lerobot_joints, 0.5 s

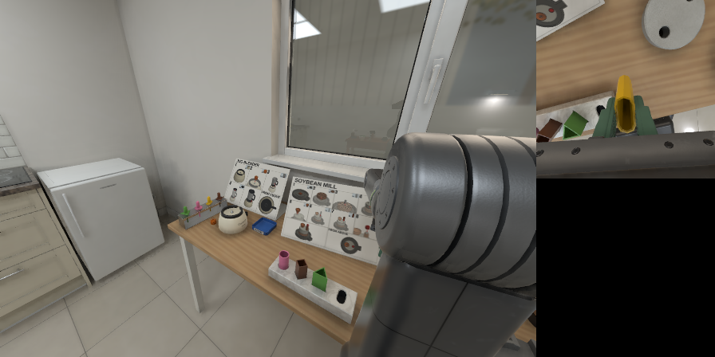R joints -10 10 90 0 80 20, 437 2 191, 0 -1 -100, -17 -99 1, 21. Torso joints 255. Base. Camera -94 54 595, 76 54 -37, 58 -81 0
{"j1.pos": -10.5, "j2.pos": 9.8, "j3.pos": 90.4, "j4.pos": -0.4, "j5.pos": 79.7, "j6.pos": 20.5, "grip.pos": 19, "t1.pos": 255.0, "forward.pos": 0.0, "left.pos": 0.0, "turn_left.pos": 0.0}

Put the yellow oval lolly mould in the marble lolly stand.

{"j1.pos": -26.9, "j2.pos": 2.3, "j3.pos": 100.9, "j4.pos": 0.0, "j5.pos": 76.9, "j6.pos": 26.7, "grip.pos": 0, "t1.pos": 254.9, "forward.pos": 0.2, "left.pos": -0.1, "turn_left.pos": 0.0}
